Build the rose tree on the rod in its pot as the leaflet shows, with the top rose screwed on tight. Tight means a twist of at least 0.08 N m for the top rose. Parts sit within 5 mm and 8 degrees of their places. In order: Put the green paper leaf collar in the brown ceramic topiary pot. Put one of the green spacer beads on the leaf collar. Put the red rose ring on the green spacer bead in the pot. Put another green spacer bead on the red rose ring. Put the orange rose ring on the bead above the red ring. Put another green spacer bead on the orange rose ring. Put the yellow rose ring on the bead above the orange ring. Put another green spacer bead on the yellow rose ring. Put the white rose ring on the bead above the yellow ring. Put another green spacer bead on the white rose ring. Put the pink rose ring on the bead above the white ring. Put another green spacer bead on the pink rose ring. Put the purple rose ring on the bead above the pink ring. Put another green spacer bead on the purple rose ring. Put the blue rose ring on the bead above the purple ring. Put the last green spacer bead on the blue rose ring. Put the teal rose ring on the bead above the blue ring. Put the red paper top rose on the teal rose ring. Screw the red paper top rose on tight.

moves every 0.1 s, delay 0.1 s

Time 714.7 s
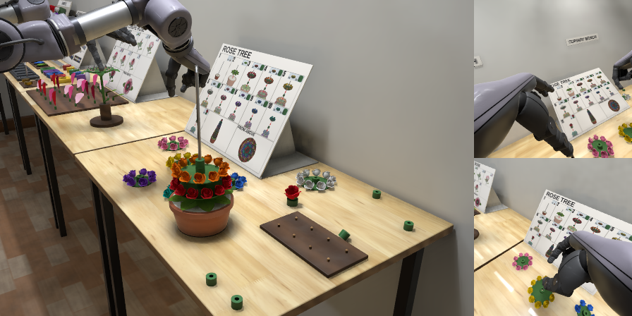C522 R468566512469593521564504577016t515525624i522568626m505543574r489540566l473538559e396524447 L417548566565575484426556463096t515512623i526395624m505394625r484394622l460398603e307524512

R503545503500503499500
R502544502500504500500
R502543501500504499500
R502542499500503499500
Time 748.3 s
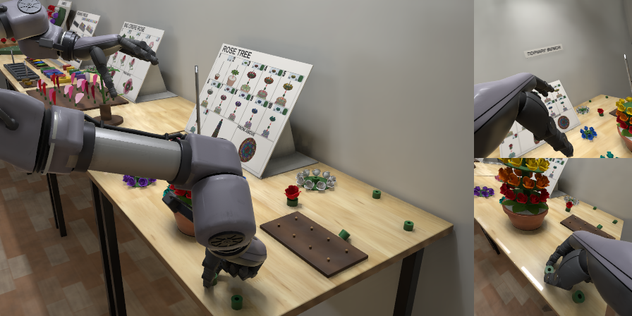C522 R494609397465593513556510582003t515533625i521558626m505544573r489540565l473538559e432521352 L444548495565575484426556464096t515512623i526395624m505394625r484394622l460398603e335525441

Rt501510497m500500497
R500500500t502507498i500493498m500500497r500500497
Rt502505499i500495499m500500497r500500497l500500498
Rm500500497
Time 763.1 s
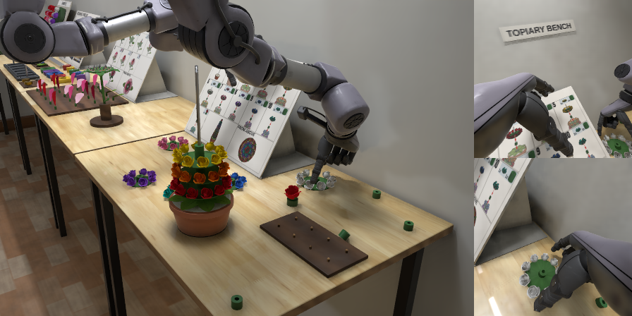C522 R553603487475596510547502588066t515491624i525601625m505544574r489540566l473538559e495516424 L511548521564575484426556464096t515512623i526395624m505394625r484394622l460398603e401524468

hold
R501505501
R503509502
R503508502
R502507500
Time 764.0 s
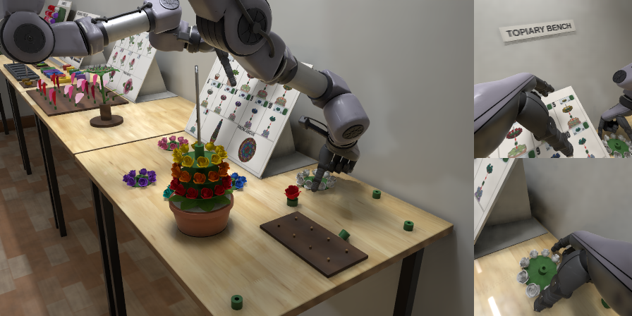C522 R554608488475596510547502588066t515491624i525601625m505544574r489540566l473538559e503512427 L511548521565575484426556464096t515512623i526395624m505394625r484394622l460398603e401524468

hold
hold
R499500501t501503500i500497500
Rt500506500i499494500
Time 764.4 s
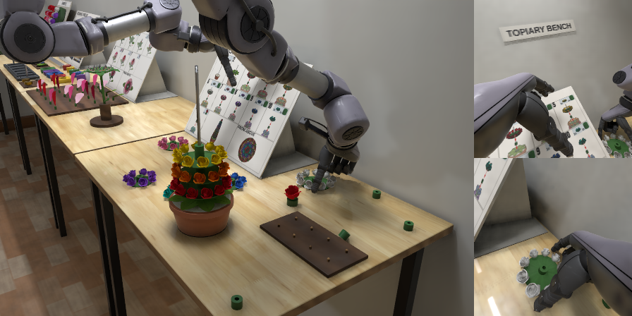C522 R554609488475596510547502588065t515492624i525600626m505544574r489540566l473538559e503512427 L511548521564575484426556464096t515512623i526395624m505394625r484394622l460398603e401524468

R499501500
Rt500505500i500495500
Rt500506500i500498500
Rt500503501i500497501
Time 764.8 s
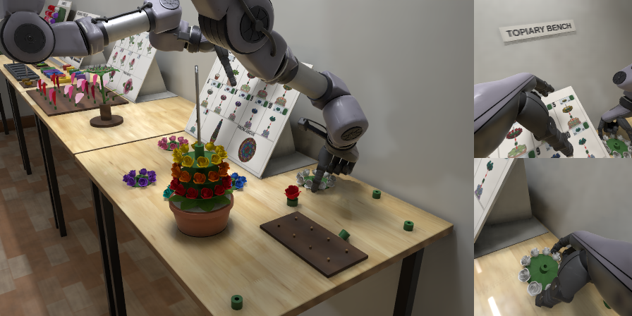C522 R554609488475596510547502588056t515498624i525595625m505544574r489540566l473538559e503512427 L511548521564575484426556464096t515512623i526395624m505394625r484394622l460398603e401524468

Rt500507501i499493501m500500499r500500499l500500499
Rt500509501i499489501m500500497r500500497l500500497
hold
R500500500t501509501m500500497r500500497
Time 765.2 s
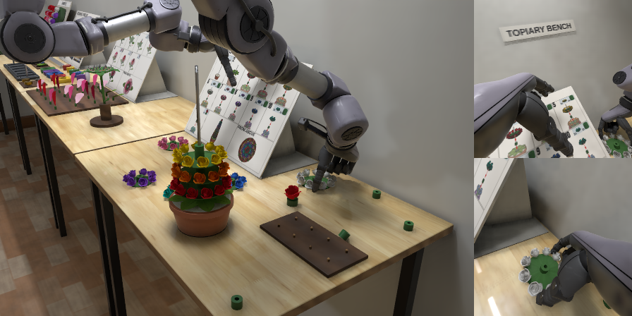C522 R554609488475596510547502588054t514499624i525593626m505544571r489540563l473538557e503512427 L511548521564575484426556464096t515512623i526395624m505394625r484394622l460398603e401524468

Rt501510501m500500497r500500497l500500498
Rm500500497l500500498
Rm500500497r500500497l500500498
Rm500500497r500501497l500500498
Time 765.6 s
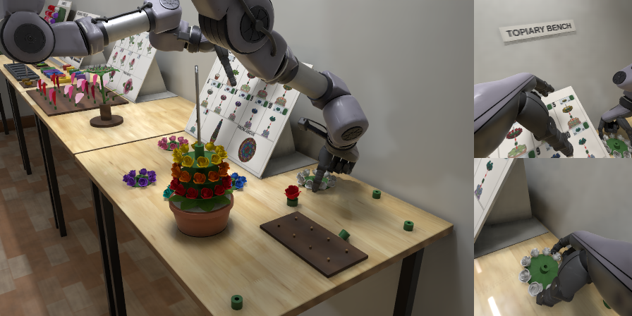C522 R554609488475596510547502588054t514499624i525593626m505544568r489540560l473538555e503512427 L511548521564575484426556464096t515512623i526395624m505394625r484394622l460398603e401524468

hold
R500498500m500500497r500501498l500501498
R500495501
R500493501
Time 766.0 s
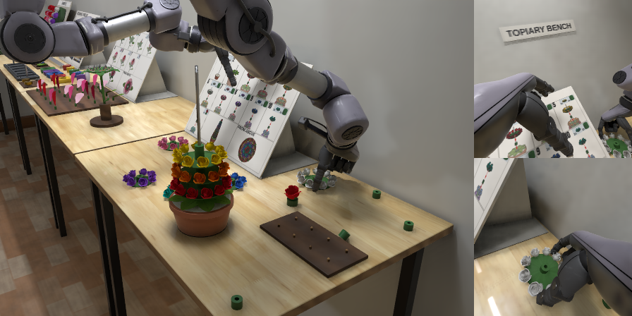C522 R554608488476596510547502588054t514499624i525593626m505544565r488541557l473539553e502512427 L511548521564575484426556464096t515512623i526395624m505394625r484394622l460398603e401525468

R500492500t502510501i499491501m500501498r500501499l500501499
R501490497
R502488496
R501492497
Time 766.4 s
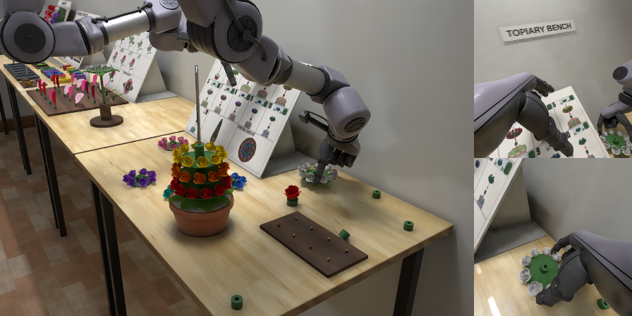C522 R554603487476596510547502588055t515499624i525593626m505545563r488542556l472539552e497515424 L511548521564575484426556464096t515512623i526395624m505394625r484394622l460398603e401525468

hold
hold
hold
R508490490
R515480480
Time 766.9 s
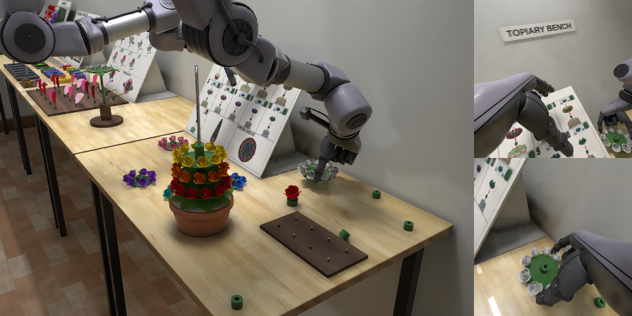C522 R554602487475596510547502588055t515499624i525593626m505545563r488542556l472539552e496516422 L511548521564575484426556464096t515512623i526395624m505394625r484394622l460398603e401525468

R516474477
R514470480
R512464484
R512457486
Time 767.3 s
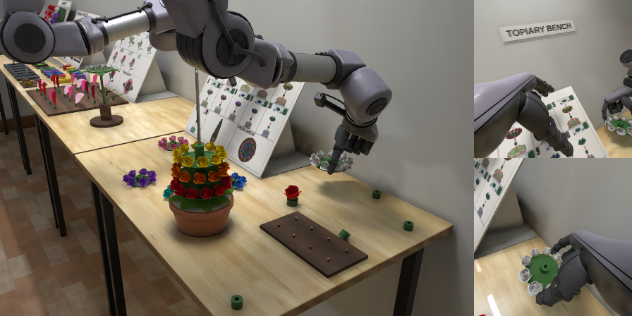C522 R562587477476596511547502588055t515499625i525593626m505545563r488542556l472539552e495520414 L511548521564575484426556464096t515512623i526395624m505394625r484394622l460398603e401525468

R512456486
R511457486
R504456491
R495457495500499501500
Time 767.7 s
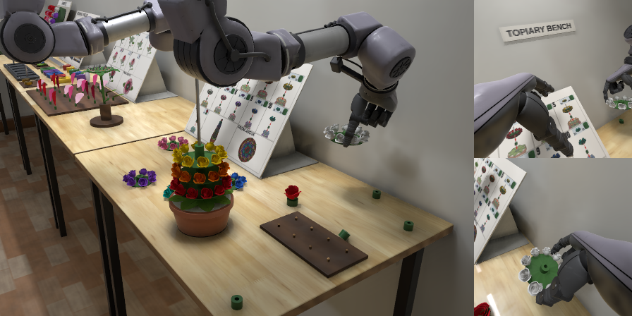C522 R566567471476597510547502588054t515500625i525593626m505545563r488542556l472539552e495521409 L511548521565575484426556464096t515512623i526395624m505394625r484394622l460398603e401525468

R490458498
R490458498500499501500
R490457498
R489457498500499501500
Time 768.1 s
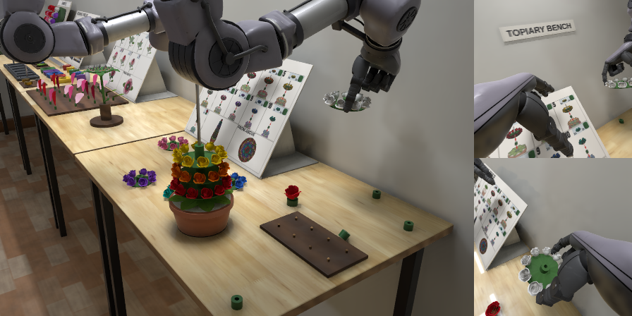C522 R562551470476596510546502589054t515500625i525593626m505545563r488542556l472539552e493521409 L511548521564575484426556464096t515512623i526395624m505394625r484394622l460398603e401525468

R488458499
R489457500500499501500
R490459500
R491462499500499500500t500509501r500501499l500501499
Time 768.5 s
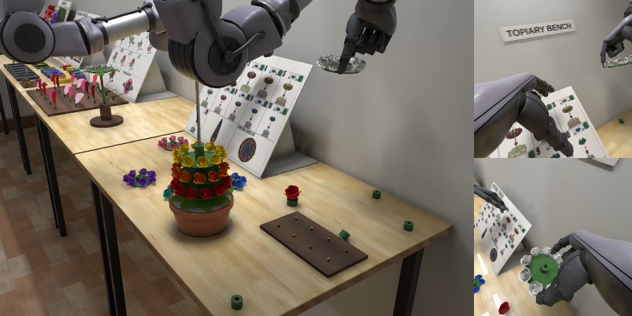C522 R557532469476596510545502589054t515500625i525593626m505545563r488542556l472539552e494520413 L511548521564575484426556464096t515512623i526395624m505394625r484394622l460398603e401525468

R494476499
hold
R500499501
hold
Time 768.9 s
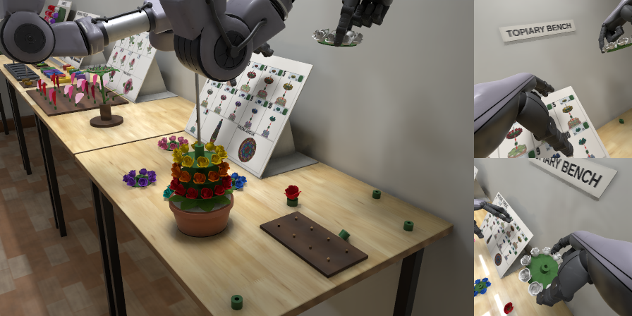C522 R555524469476596510545502589054t514500625i525593626m505545563r488543555l472540551e495519415 L511548521564575484426556464096t515512623i526395624m505394625r484394622l460398603e401525468

B499500500
B493501500
B483503500
B472506501
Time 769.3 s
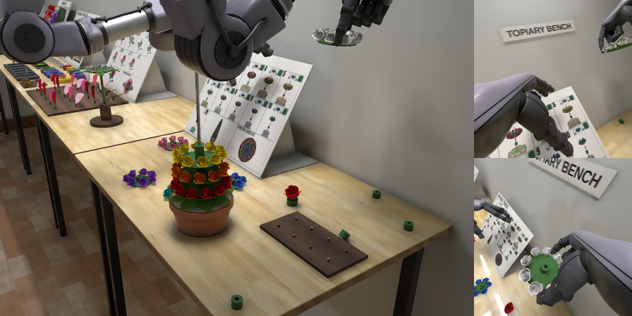C522 R554523468476596510545502589054t514500625i525593626m505545563r488543555l472540551e492519414 L510548520565575484426556464096t515512623i526395624m505394625r484394622l460398603e398525466

B461508501
B452510501
B445511501
B440512501
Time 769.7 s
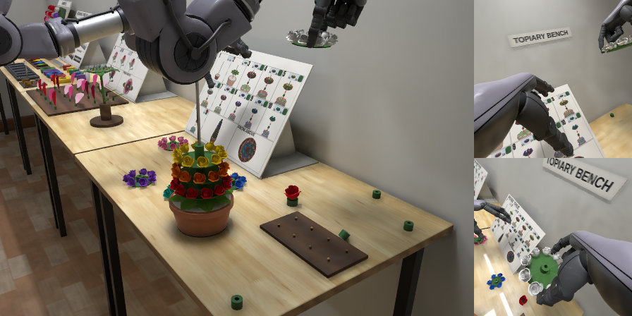C522 R536523461475596510544502590054t514500625i525593626m505545563r488543555l472540551e473519406 L492548513565575484426556464096t515512623i526395624m505394625r484394622l460398603e379525459

B438512501
B437512501
B440512502
B445511502
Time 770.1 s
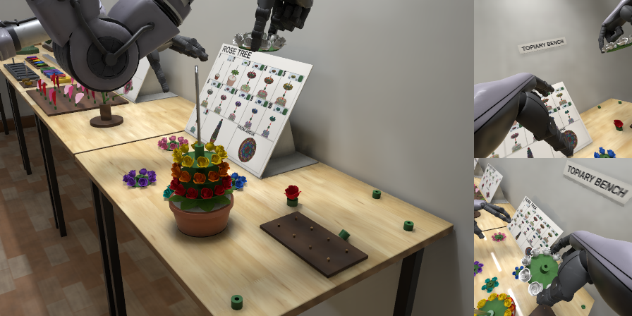C522 R509524451475596510544502590054t514500625i525593626m505545563r488543555l472540551e447519396 L465548502564575484426556463096t515512623i526395624m505394625r484394622l460398603e352524448

B453509501
B460508500
Rt502509501 B472506500
R502499501 B483503501
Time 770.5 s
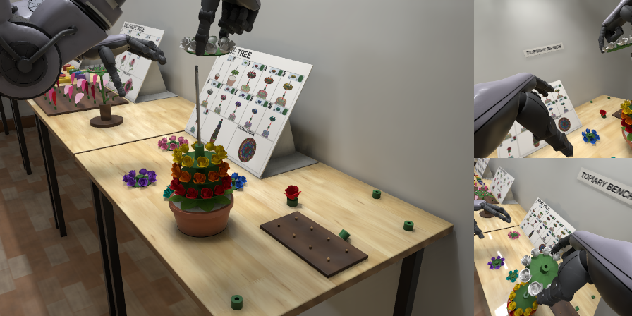C522 R489524443475596510544502590054t514500625i525593626m505545563r488543555l472540551e430519389 L444549494564575484426556463096t515512623i526395624m505394625r484394622l460398603e336524441

hold
hold
hold
hold
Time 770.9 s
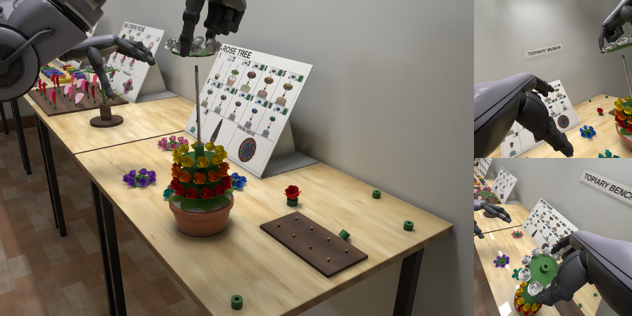C522 R488523442475596510544502590054t515500625i525593626m505545563r488543555l472540551e429519388 L444548494565575485426556463096t515512623i526395624m505394625r484394622l460398603e334524440

hold
hold
hold
R501504499499500499500
R501507498499500498500
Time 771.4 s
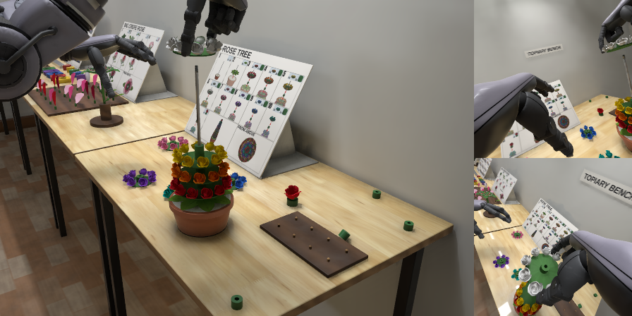C522 R488524442476597509544502590054t515500625i525593626m505545563r488543555l472540551e429519388 L443548494565575485426556463096t515512623i526395624m505394625r484394622l460398603e334524440

R500508499499500498500
R501508500
hold
hold
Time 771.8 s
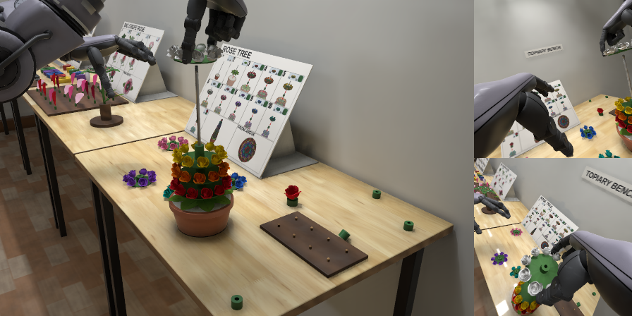C522 R489527442478597508544503590054t515500625i525593626m505545563r488543555l472540551e427520388 L443548494565575485426556463096t515512623i526395624m505394625r484394622l460398603e334525440

R500500500
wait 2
R499501500
hold
R499502500
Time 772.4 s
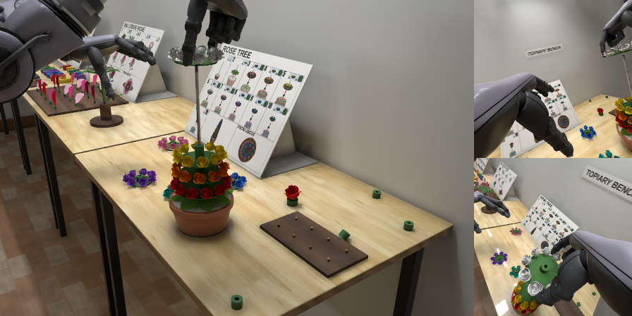C522 R488528442478597508544502590054t515500625i525593626m505545563r488543555l472540551e426520388 L443548494565575485426556463096t515512623i526395624m505394625r484394622l460398603e334524440

R500503500
R499505500
R499506499
R500506499
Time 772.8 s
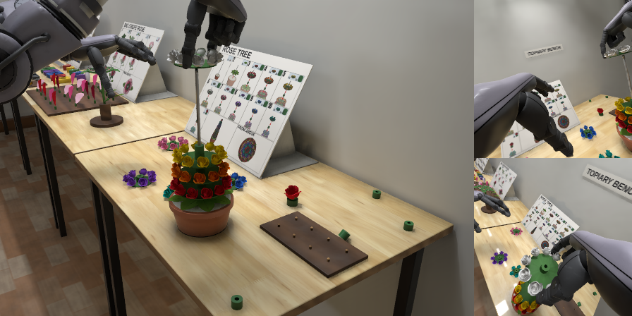C522 R488529442478597508544502590054t515500625i525593626m505545563r488543555l472540551e426521387 L443548494565575485426556463096t515512623i526395624m505394625r484394622l460398603e334524440

R500507500
R499507500
R499505500
hold
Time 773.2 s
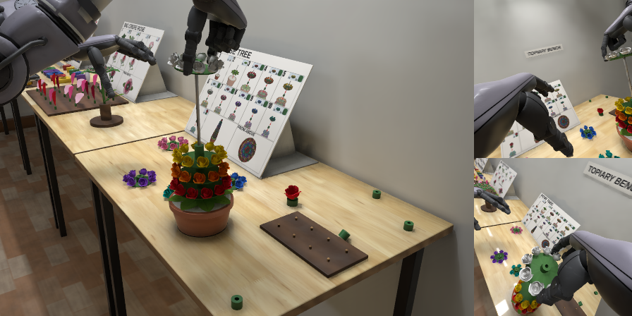C522 R488532442478597508544502590053t515501625i525592626m505545563r488543555l472540551e425521387 L443548494565575485426556463096t515512623i526395624m505394625r484394622l460398603e334525440

hold
R499501500
hold
R499500500
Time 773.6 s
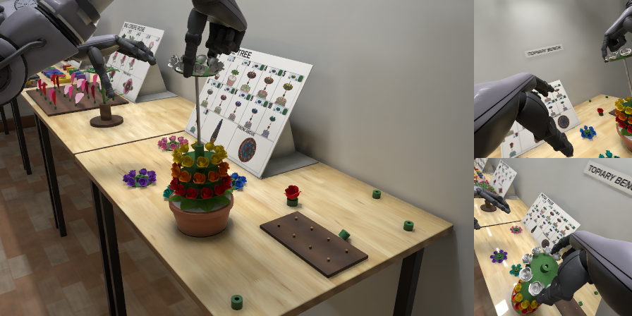C522 R488532442478597508544502590053t515501625i525592626m505545563r488543555l472540551e425521386 L443548494565575485426556463096t515512623i526395624m505394625r484394622l460398603e334524440

R498499500498500496500t501507500i500493500r500500501
R497498501497500493500t501506500m500500501l500500501
R497499501498500495500i500494500r500499501l500499501
R499501500t501505501i500494501m500500502r500499501
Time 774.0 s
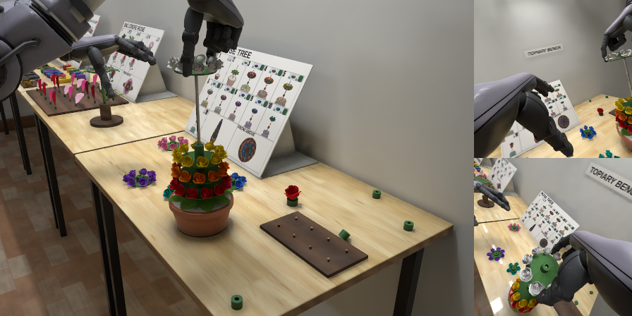C522 R488532442484599506544502590053t514501624i525592625m505545563r488543556l472540551e421521390 L443548494565575485426556463096t515512623i526395624m505394625r484394622l460398603e334525440

R500504500r500499501l500499501
R500506500r500500501
R499507500i500494501m500499501r500500501l500500501
R499509500
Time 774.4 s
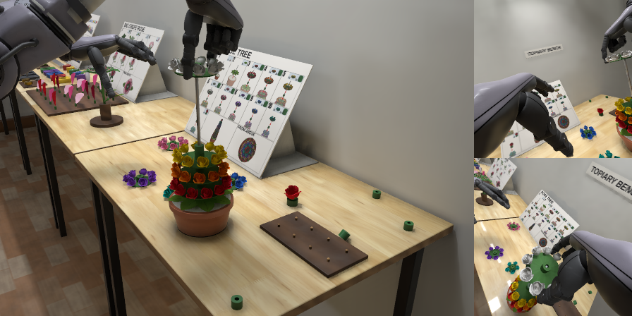C522 R488533442485599505544502590053t514501625i525592626m505545565r488542557l472539552e420521390 L444548494565575485426556463096t515512623i526395624m505394625r484394622l460398603e334524440

R499510501
R499510501t502504500r500500501
hold
R499502500
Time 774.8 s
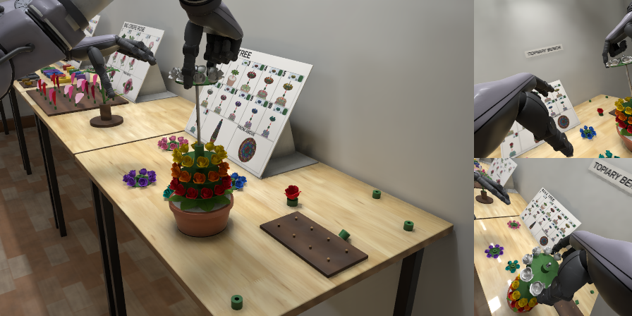C522 R488537442485599505544502590052t514501624i525592626m505544565r488542558l472539553e419522389 L443548494565575485426556463096t515512623i526395624m505394625r484394622l460398603e334525440

hold
hold
R499505500
R499510499
R499513499
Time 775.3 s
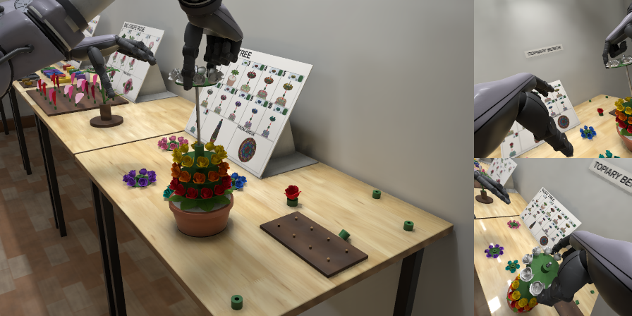C522 R488539442485599505544502590052t515501624i525592626m505544565r488542559l472539553e418522388 L443548494565575485426556463096t515512623i526395624m505394625r484394622l460398603e334524440

R499513499
R499513499
R500512499
R500508500
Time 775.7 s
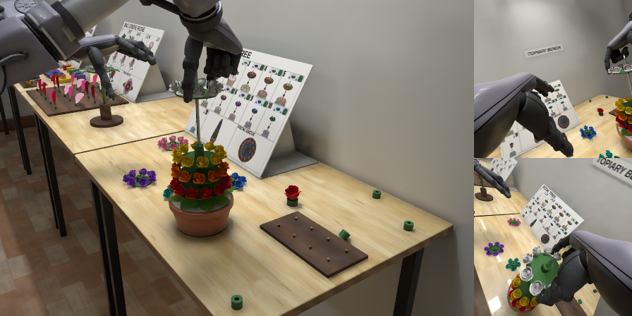C522 R488544442484599506544502590052t515501624i525592626m505544565r488542559l472539553e417523386 L443548494565575485426556463096t515512623i526395624m505394625r484394622l460398603e334524440

hold
R499501499
hold
Rt501504500i500496500
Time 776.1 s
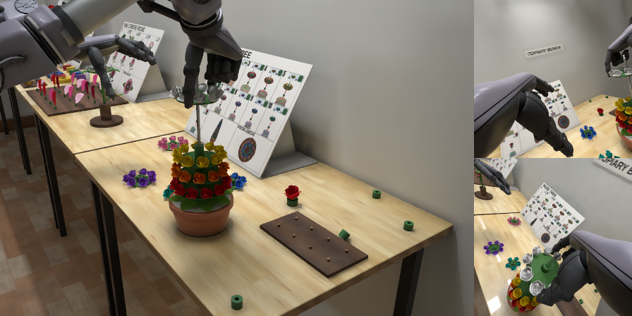C522 R488545442485599506544502590052t515501624i525592626m505544565r488542559l472539553e417523386 L443548494565575485426556463096t515512623i526395624m505394625r484394622l460398603e334524440

Rt500501500i500499500
Rt500499500i500500501
Ri500500501
R499500500t500498500
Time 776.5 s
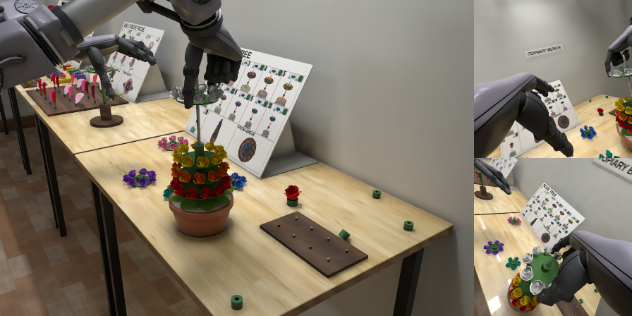C522 R488545442485599505544502590054t514501624i525595626m505544565r488542559l472539553e417523386 L443548494565575485426556463096t515512623i526395624m505394625r484394622l460398603e334524440

Rt500498500i500499500
Rt500496500i500502500
Rt501491500i501506500m500500503r500499502l500499502
Rt502490499i501509499m500499505r500499504l500499504
Rt502492498i501507498m500500506r500499505l500499504
